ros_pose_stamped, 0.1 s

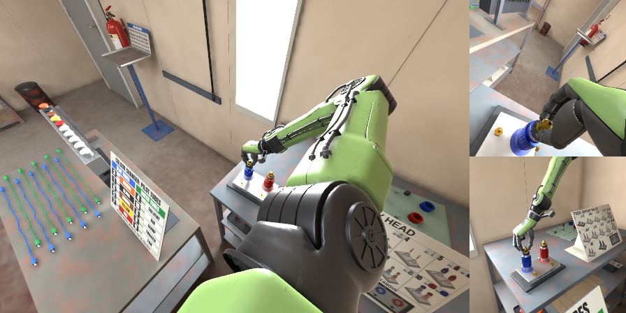R 363 -511 988, 0 -1 -100, 99 -11 0, 13, tips 15 30 124, 24 58 125, 6 59 126, -10 41 59. Base. Head -52 50. Camera 97 -61 1644, 39 -51 -77, -79 -61 0
pose: {position: {x: 0.3632, y: -0.5106, z: 0.9883}, orientation: {x: 0.744, y: 0.668, z: -0.003, w: 0.001}}
gripper: {position: 0.0134}
thumb: {thumb_x: 0.0148, thumb_y: 0.0301, thumb_z: 0.1242}
index: {index_x: 0.0236, index_y: 0.0578, index_z: 0.1250}
middle: {middle_x: 0.0061, middle_y: 0.0591, middle_z: 0.1256}
ring: {ring_x: -0.0098, ring_y: 0.0409, ring_z: 0.0586}
base: {forward: 0.0000, left: 0.0000, turn_left: 0.000}
head: {pan: -0.909, tilt: 0.873}

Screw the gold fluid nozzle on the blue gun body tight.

pose: {position: {x: 0.3626, y: -0.5101, z: 0.9880}, orientation: {x: 0.786, y: 0.618, z: -0.001, w: 0.001}}
gripper: {position: 0.0000}
thumb: {thumb_x: 0.0159, thumb_y: 0.0377, thumb_z: 0.1224}
index: {index_x: 0.0227, index_y: 0.0537, index_z: 0.1239}
middle: {middle_x: 0.0061, middle_y: 0.0528, middle_z: 0.1236}
ring: {ring_x: -0.0098, ring_y: 0.0414, ring_z: 0.0575}
base: {forward: 0.0001, left: 0.0000, turn_left: 0.000}
